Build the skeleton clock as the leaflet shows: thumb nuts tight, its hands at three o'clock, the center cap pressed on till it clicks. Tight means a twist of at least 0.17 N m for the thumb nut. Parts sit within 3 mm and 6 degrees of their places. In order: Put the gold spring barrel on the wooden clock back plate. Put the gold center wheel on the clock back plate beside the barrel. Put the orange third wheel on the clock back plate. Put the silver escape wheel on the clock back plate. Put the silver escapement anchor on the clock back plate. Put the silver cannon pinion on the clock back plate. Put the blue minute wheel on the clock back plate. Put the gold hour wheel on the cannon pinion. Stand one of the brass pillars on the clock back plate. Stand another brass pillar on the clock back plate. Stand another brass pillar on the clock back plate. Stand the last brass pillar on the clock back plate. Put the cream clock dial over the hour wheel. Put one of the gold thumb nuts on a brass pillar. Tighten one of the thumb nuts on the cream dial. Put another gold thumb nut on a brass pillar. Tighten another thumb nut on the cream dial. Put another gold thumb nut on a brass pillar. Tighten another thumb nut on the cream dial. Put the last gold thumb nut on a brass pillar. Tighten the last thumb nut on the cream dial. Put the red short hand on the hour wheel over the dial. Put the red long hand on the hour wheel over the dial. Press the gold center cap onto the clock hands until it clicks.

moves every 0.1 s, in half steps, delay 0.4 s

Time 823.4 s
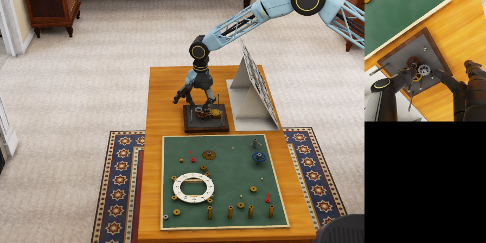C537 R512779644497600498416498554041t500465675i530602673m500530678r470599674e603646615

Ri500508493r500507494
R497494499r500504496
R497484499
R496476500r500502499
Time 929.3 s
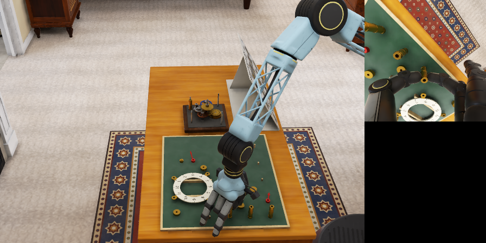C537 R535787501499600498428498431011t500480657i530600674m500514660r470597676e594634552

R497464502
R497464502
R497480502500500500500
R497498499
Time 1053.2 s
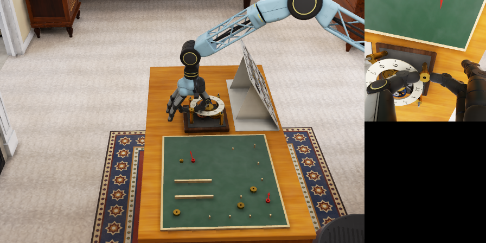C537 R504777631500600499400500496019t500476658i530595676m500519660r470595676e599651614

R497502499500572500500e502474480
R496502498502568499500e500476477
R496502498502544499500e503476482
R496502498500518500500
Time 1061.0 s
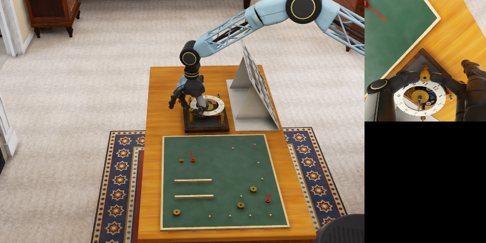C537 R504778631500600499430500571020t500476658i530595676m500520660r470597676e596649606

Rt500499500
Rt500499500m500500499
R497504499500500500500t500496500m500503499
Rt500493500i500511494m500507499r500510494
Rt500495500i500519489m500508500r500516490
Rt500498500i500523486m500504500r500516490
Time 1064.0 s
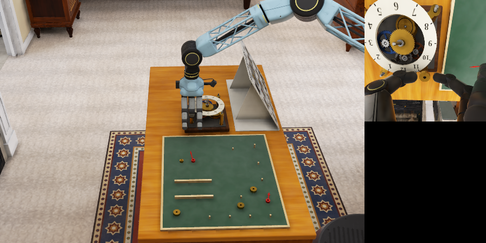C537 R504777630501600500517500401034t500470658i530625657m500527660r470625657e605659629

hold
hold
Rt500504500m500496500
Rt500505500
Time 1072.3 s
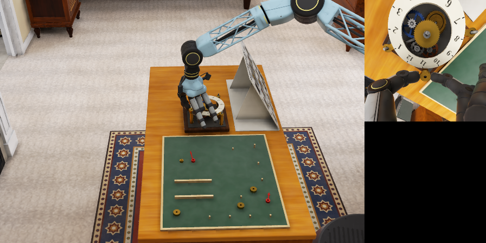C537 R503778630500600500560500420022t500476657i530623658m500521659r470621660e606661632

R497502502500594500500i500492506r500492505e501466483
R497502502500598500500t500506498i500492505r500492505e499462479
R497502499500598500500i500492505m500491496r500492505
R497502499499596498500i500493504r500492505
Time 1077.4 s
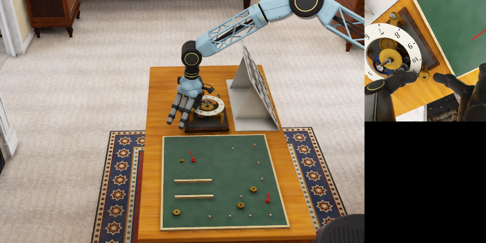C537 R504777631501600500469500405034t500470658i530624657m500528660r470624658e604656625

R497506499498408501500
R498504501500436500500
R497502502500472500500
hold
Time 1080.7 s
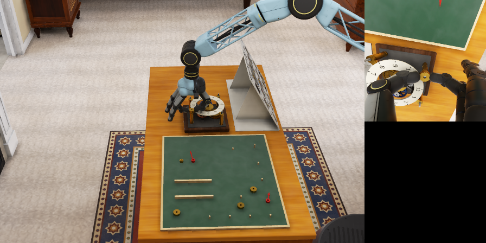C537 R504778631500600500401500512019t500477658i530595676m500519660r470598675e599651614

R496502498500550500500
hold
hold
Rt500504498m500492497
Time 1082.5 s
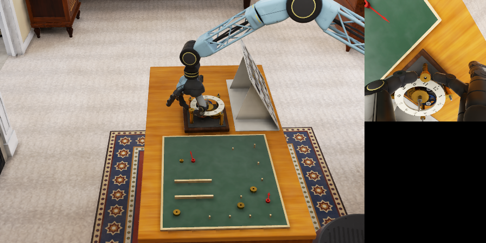C537 R504777630500600499429500571034t500470657i530615665m500528660r470618663e597649607

R498506501500470500500i500502498r500501499
R497504502500430500500i500501499
R497504502500404500500
R498504501500398500500r500501499
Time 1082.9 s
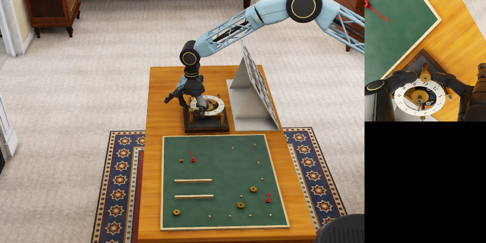C537 R504777630500600499429500570035t500470657i530623658m500528660r470625657e597649607

R498504501500400500500
R497504499500400500500
R497504502500402500500e523498538
R496504500500404500500e523500538
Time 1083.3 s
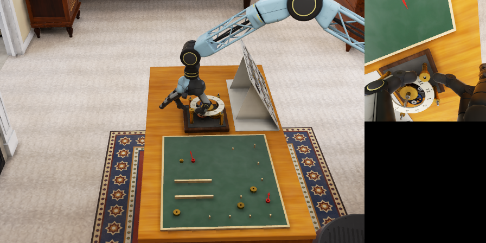C537 R504778630500600500401500512035t500470658i530624657m500528660r470624657e599650612

R497504502500404500500
R497506499499404498500
R497504499499402498500
R498504501500404500500
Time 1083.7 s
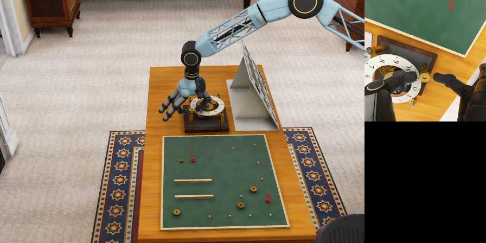C537 R504777631500600500411500454035t500470658i530624657m500528660r470625657e602653619

R498504501498404501500
R497504499500404500500
R496504500500402500500e521504532
R497504499500404500500e522506533
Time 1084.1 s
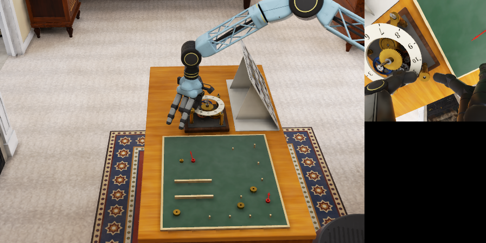C537 R504777631501600500461500408035t500470658i530624657m500528660r470625657e604656625

R498504501500406500500
R497504502500420500500
R496504500500454500500
hold
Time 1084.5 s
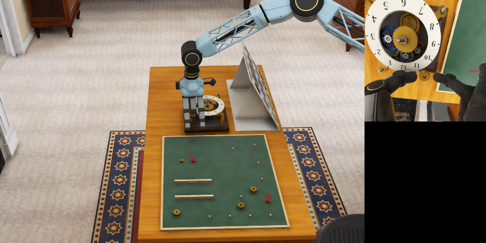C537 R504778630501600500535500406035t500470658i530624657m500528660r470625657e606660630

hold
Rt500503500m500497500
Rt500505500m500495500
Rm500495500
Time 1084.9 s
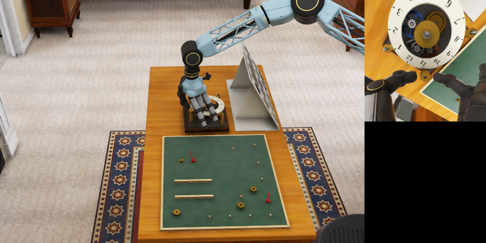C537 R503778630500600500560500420035t500470658i530624657m500528660r470625657e607662633

Rt500504500m500495500
Rm500495500
Rt500503500m500495500
Rt500503500m500500499
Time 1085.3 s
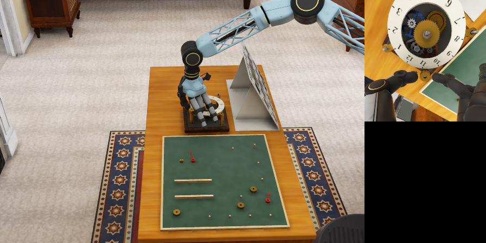C537 R503778630500600500560500420026t500474658i530624657m500523660r470625657e607662633

Rt500500499i500500501m500497498r500499501
Rt500502498i500496504m500493496r500495504
Rt500504497i500493506m500489495r500493506
R498502501500512500500i500493506r500492506
R497502502500546500500t500505498i500492506m500490496r500492506
R497502502500578500500i500492506r500492506
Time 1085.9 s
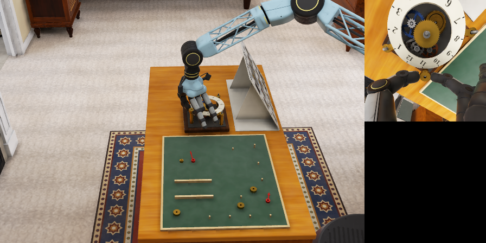C537 R503778630500600500560500420022t500476658i530625657m500521660r470624657e607662633

R497502502500594500500i500492506r500492505
R498502504499596498500i500492505r500492505e501466483
R498504501499598498500i500492505r500492505e501468483
R498504501500598500500i500493504r500492505e500466481
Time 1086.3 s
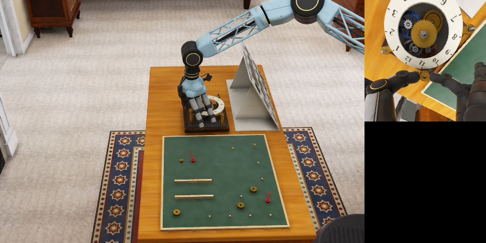C537 R503778630500600500535500406020t500476657i530614666m500519659r470613666e606660630

R498504501500598500500i500493504r500492504
R498502501500596500500i500494503r500491504
R498504501500598500500
R500502500500598500500i500496502r500496502
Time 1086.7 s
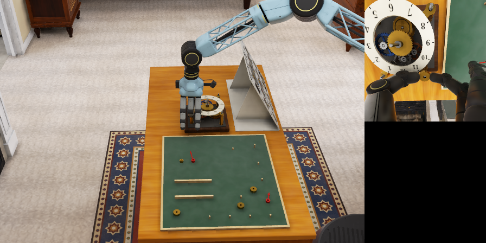C537 R503778630501600500477500403020t500476657i530606671m500519660r470605671e604657626

R500502500500598500500
R499502498499596498500i500496501
R499502498499596498500e497472472
R499502498500598500500e499472471
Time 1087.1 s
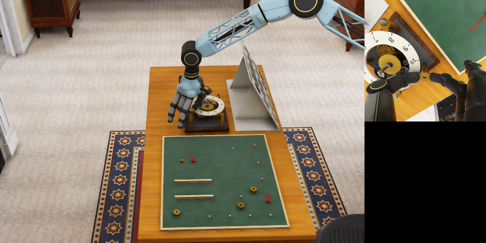C537 R504778631500600500420500439020t500476657i530599674m500519660r470596675e602653620

R497502499502602499500e497470467
R496504498502602499500
R496504498500600500500
R496504498500570500500
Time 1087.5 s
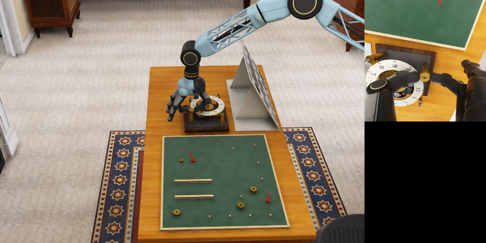C537 R504778631500600499400500503020t500476657i530595676m500519660r470594676e599651614

R496504498500532500500
R496504498
hold
hold
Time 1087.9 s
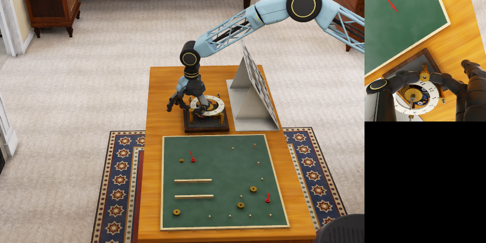C537 R504778631500600499425500566020t500476657i530595676m500519660r470594676e597649608

Rt500503499m500494498
Rt500501500m500499500
Rt500499500m500501500
hold
Rt500499499m500500499
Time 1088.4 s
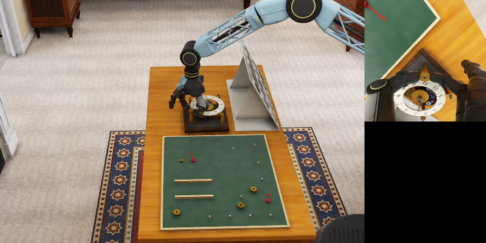C537 R504778631500600500430500571021t500476658i530595676m500520661r470594676e597649607

Rt500498499m500500499
Rt500495500i500502499m500504499r500502499
Rt500495501i500514493m500507500r500514493
Rt500497501i500520489m500507500r500517491
Rm500503500r500516490
Ri500514490r500515489
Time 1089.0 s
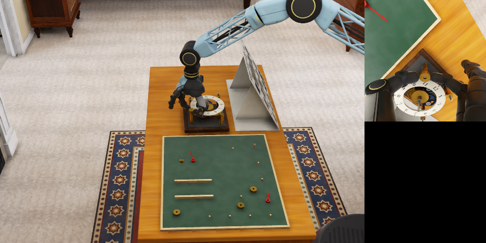C537 R504778630500600500430500571028t500472657i530596675m500523660r470596676e597649607

Ri500511491r500512491
R498504501500486500500i500509493
R498504501500448500500r500505496
R498504501500416500500r500504497
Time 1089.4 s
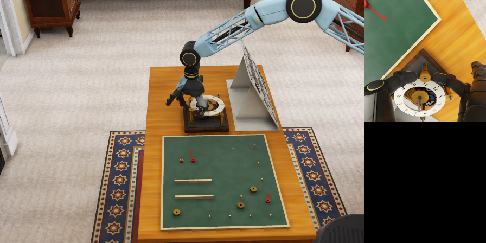C537 R504778630500600500429500571034t500470658i530617663m500528660r470616663e597649607

R498504501500400500500
R497504499500398500500
R497504499499400498500
R496502500499402498500e524498539
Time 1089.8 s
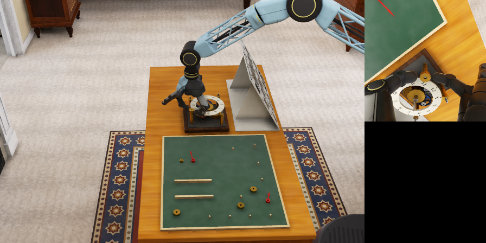C537 R504778630500600500408500538034t500470658i530624657m500528660r470624657e598649610

R497502502500402500500e525498538
R497502502500402500500e524496537
R497504499500404500500e521498532
R496504500500404500500
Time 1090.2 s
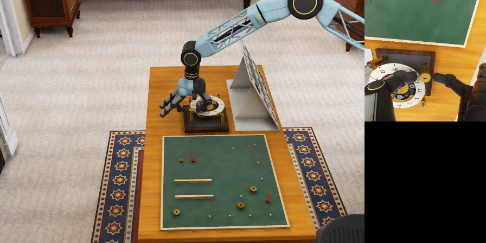C537 R504778630500600499403500478034t500470658i530624657m500528660r470625657e600652617

R498506501500404500500
R498504501500402500500
R497504499499402498500
R497504502499404498500
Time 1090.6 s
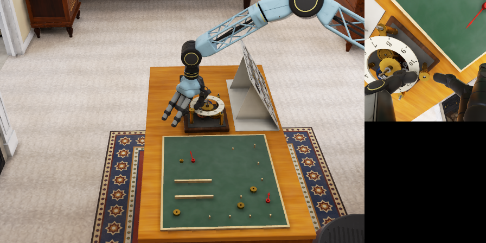C537 R504778630500600500445500416034t500470658i530624657m500528660r470625657e603655623

R497502502500404500500
R497504502498406501500e524504532
R497506499498408501500e521506532
R496506500500436500500e518500522
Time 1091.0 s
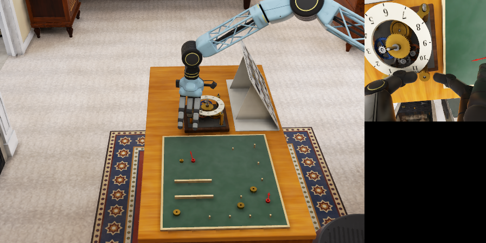C537 R504777630501600500502500400034t500470658i530624657m500528660r470625657e605658628

hold
R497504499500496500500
Rt500501500m500499500
Rt500505500m500496500
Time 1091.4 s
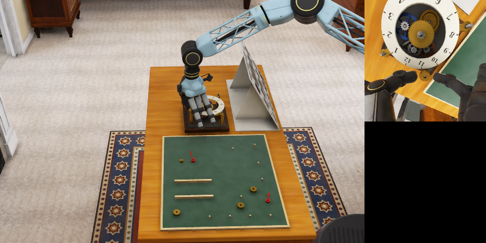C537 R503778630500600500558500419034t500470658i530624657m500528660r470625657e607662633

Rm500495500
Rt500504500m500495500
Rt500503500m500495500
Rm500495500
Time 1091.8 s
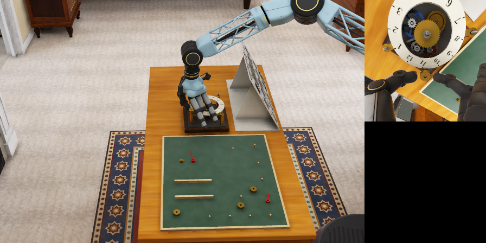C537 R503778630500600500560500420030t500472658i530624657m500526660r470625657e607662633

Rt500503500m500495500
Rt500499500m500499500
Rt500501498i500498501m500496497r500498502
Rt500504497i500494505m500491495r500494505
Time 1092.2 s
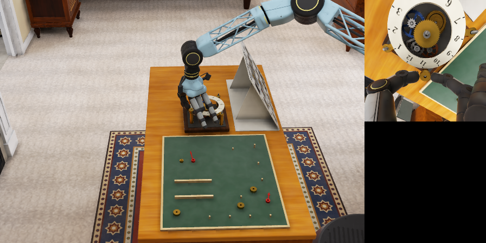C537 R503777630500600500560500420021t500476658i530624657m500520661r470625657e607662633

R497504502500502500500t500508496i500493506m500487493r500493506
R497502502500526500500t500507497i500492506r500493506
R497502502500558500500t500507497i500492506m500487494r500492506
R496502500500580500500t500507497i500492506r500492506
R498502501499586498500i500492505r500492506
R498502501499586498500i500492505r500492505
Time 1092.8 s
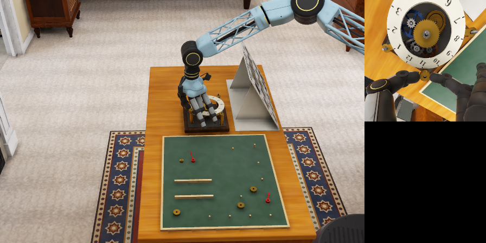C537 R503778630500600500558500419019t500477657i530618662m500519659r470619662e607662633

R498504501500586500500i500492505r500494504e501470483
R498502501502586499500i500492505r500497502e502468485
R498502501500586500500i500493504r500497502e501468483
R497504502500586500500i500496502r500498501
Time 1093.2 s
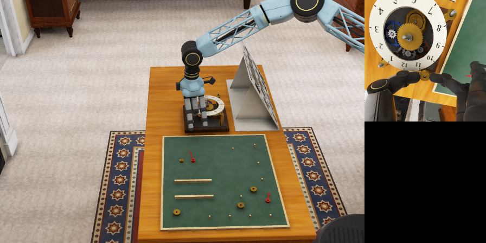C537 R503778630500600499508499400018t500477657i530608669m500519659r470610669e605658628

R498504501500584500500r500499500
R498504501499558498500
R497504499500526500500i500498500r500498501
Rr500496502
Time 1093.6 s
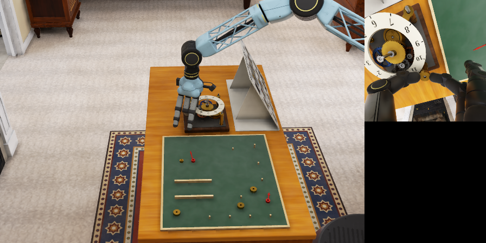C537 R504778631500600500444500417018t500477657i530599675m500519659r470604673e603655624

Ri500497501
hold
R498504501500510500500r500497501
R498504501500536500500
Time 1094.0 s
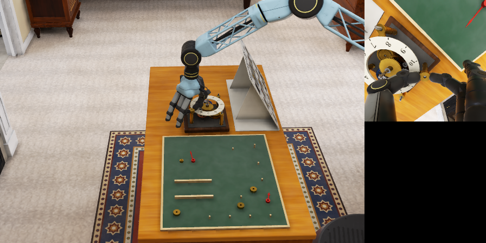C537 R504778631500600500424500435018t500477657i530597675m500519659r470603673e602654621

R497504499499558498500r500497501
R497504499499570498500r500496501
R497504499500572500500
R497504499500572500500
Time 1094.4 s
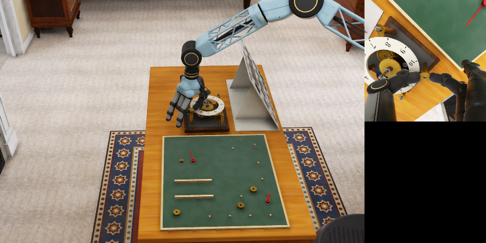C537 R504778631500600500421500439018t500477657i530595676m500519659r470599675e602653620

R496502498500562500500e502474485
R497504499500536500500
hold
hold
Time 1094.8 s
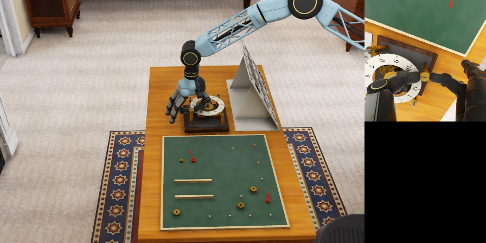C537 R504778631500600499401500488018t500477657i530595676m500519659r470594676e600652616

R496502498502526499500
R496502498502554499500
R496504498500570500500
R495504499500572500500
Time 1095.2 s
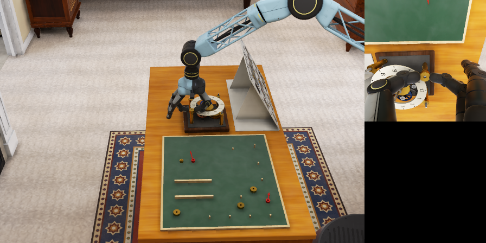C537 R504778631500600499400500504018t500477657i530595676m500519659r470594676e600651615

R496502498500572500500
R496502498500568500500
R496502498500544500500
hold
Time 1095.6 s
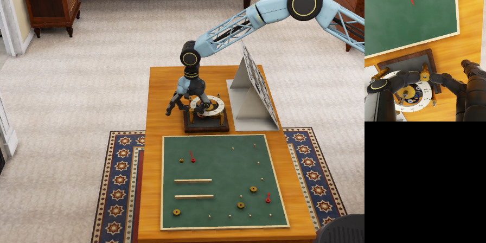C537 R504778631500600499408500539018t500477657i530595676m500519659r470594676e598650610

hold
hold
Rt500503499m500493497
Rt500499500m500499500
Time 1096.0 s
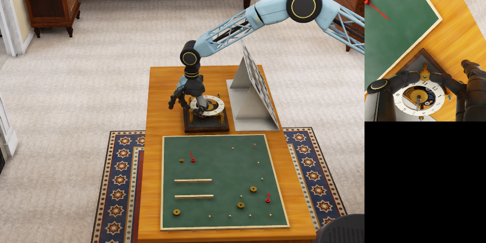C537 R504778631500600499430500571018t500477657i530595676m500519659r470594676e597649607

Rm500501500
hold
Rt500499499m500500499
Rt500498500i500502499m500501500r500502499
Rt500494500i500505497m500505499r500506498
Ri500516491m500507500r500517491
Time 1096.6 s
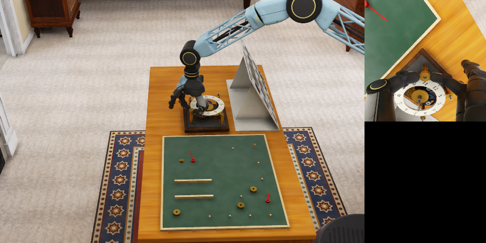C537 R504777630500600499429500571022t500476657i530595676m500521660r470594676e597649607

Ri500520488r500520489
Ri500519488m500503500r500519488
Ri500514490r500514490
Rt500500501i500509493r500508493
R498504501500480500500
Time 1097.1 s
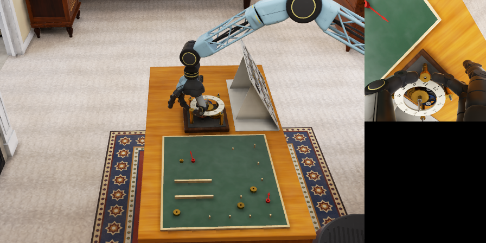C537 R504777630500600500429500571032t500471657i530605671m500526660r470605671e597649607

R498504501500442500500i500503498m500499500r500503497
R498504501500410500500e523492538
R497506502500398500500i500501499
R497506499500398500500r500505496
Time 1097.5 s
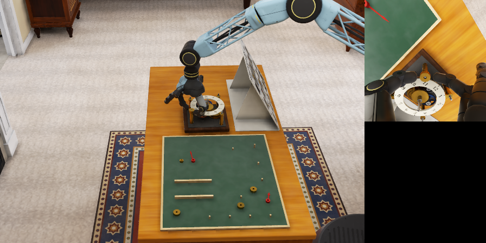C537 R504777630500600500426500568035t500470658i530623658m500528660r470621661e597649607

R497504499500400500500
R497504499499402498500r500503497
R497504502499404498500
R497506502500404500500
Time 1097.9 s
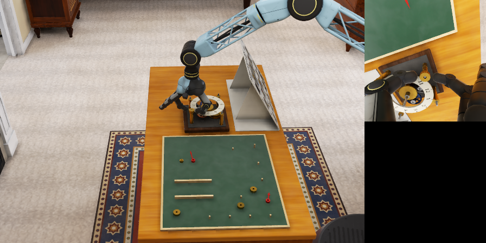C537 R504778631500600500401500517034t500470658i530624657m500527660r470621660e600651614

R496504500500402500500
R497504502500402500500e523500538
R497504502500404500500
R499504503500404500500
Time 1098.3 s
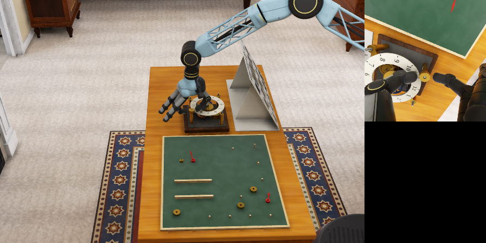C537 R504778630501600500413500451034t500470658i530625657m500527660r470625657e602653620

R497504499500404500500
R496504500500402500500
R497504502499404498500
R499504503499406498500e521508532
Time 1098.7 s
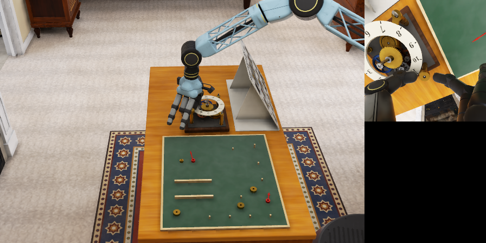C537 R504778631500600500472500404034t500470658i530625657m500527660r470625657e604657626

R497502499498412501500
R498504501498444501500
R497504499500478500500
hold
